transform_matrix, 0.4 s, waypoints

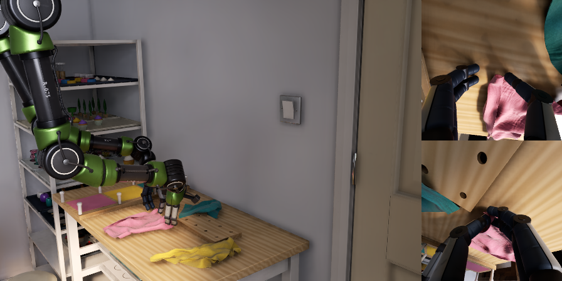R 494 -139 808, 0 26 -96, -75 -64 -18, 0, tips 0 -4 145, 12 0 145, -12 2 147. L 524 35 798, 0 0 -100, 13 -99 0, 44, tips 0 31 145, 12 -30 147, -12 -30 147. Base. Camera -204 -1303 1383, 59 78 -21, 80 -60 -3
right matrix: 0.665 -0.747 0.003 0.494 -0.721 -0.641 0.264 -0.139 -0.195 -0.178 -0.965 0.808; gripper: 0.000; thumb: 0.000 -0.004 0.145; index: 0.012 0.000 0.145; middle: -0.012 0.002 0.147
left matrix: 0.991 0.134 0.000 0.524 0.134 -0.991 0.001 0.035 0.001 -0.001 -1.000 0.798; gripper: 0.044; thumb: 0.000 0.031 0.145; index: 0.012 -0.030 0.147; middle: -0.012 -0.030 0.147
base: 0.000 0.000 0.000

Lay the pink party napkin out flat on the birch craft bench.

right matrix: 0.665 -0.747 0.005 0.494 -0.721 -0.641 0.263 -0.139 -0.193 -0.178 -0.965 0.808; gripper: 0.001; thumb: 0.000 0.028 0.122; index: 0.012 -0.024 0.130; middle: -0.012 -0.026 0.129
left matrix: 0.991 0.134 0.000 0.521 0.134 -0.991 0.002 0.054 0.001 -0.002 -1.000 0.811
